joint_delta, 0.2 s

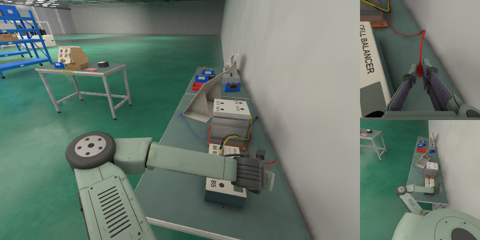R joints -65 102 91 139 122 49 -80, 691 -124 90, 61 -39 -68, -30 -92 26, 12. Torso joints 619. Base. Head 21 32. Camera 240 32 571, 79 31 -52, 36 -93 0

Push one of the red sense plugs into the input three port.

R431475512515579427556488 T499 B500500500
